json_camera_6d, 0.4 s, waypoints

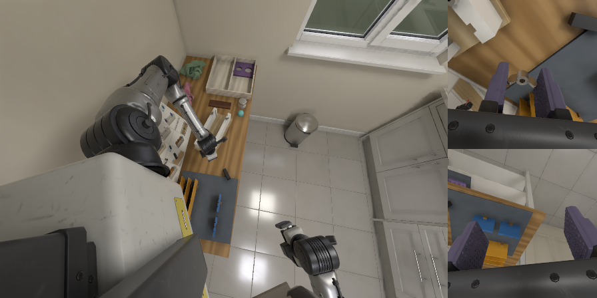R 229 327 536, 0 36 93, 34 88 -34, 94. L -77 37 854, 0 36 93, 43 84 -32, 33. Base. Head 70 69. Camera 1808, 0 -36 -93
{"right": {"position": [0.229, 0.327, 0.536], "rotation": [0.940, -0.318, 0.123, 0.341, 0.877, -0.339], "gripper": 0.094}, "left": {"position": [-0.077, 0.037, 0.854], "rotation": [0.902, -0.402, 0.155, 0.431, 0.842, -0.324], "gripper": 0.033}, "base": [0.000, 0.000, 0.000], "head": [1.223, 1.201]}

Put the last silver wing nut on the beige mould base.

{"right": {"position": [0.229, 0.327, 0.536], "rotation": [0.940, -0.318, 0.123, 0.341, 0.877, -0.339], "gripper": 0.094}, "left": {"position": [-0.129, -0.054, 0.882], "rotation": [0.399, -0.855, 0.332, 0.917, 0.373, -0.143], "gripper": 0.000}, "base": [0.000, 0.000, 0.000], "head": [1.223, 1.201]}
